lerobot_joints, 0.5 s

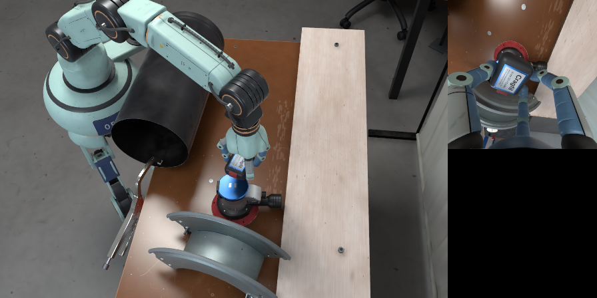R joints -13 41 53 -2 78 -14, 612 142 163, 0 0 -100, 89 45 0, 48, tips 0 -54 147, 16 12 147, -17 12 147. Torso joints 284. Camera 1111 -201 1065, -51 29 -81, 58 81 -8
{"j1.pos": -13.2, "j2.pos": 41.5, "j3.pos": 53.5, "j4.pos": -1.7, "j5.pos": 78.1, "j6.pos": -13.6, "grip.pos": 34, "thumb_x.pos": 0.0, "thumb_y.pos": -54.4, "thumb_z.pos": 147.3, "index_x.pos": 16.4, "index_y.pos": 12.2, "index_z.pos": 147.2, "middle_x.pos": -17.0, "middle_y.pos": 12.2, "middle_z.pos": 147.4, "t1.pos": 284.1}

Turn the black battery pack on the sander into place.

{"j1.pos": -11.0, "j2.pos": 41.4, "j3.pos": 55.6, "j4.pos": -1.3, "j5.pos": 75.9, "j6.pos": -34.3, "grip.pos": 23, "thumb_x.pos": 0.0, "thumb_y.pos": -37.1, "thumb_z.pos": 145.5, "index_x.pos": 12.6, "index_y.pos": 1.6, "index_z.pos": 143.9, "middle_x.pos": -13.4, "middle_y.pos": 2.0, "middle_z.pos": 144.2, "t1.pos": 284.2}
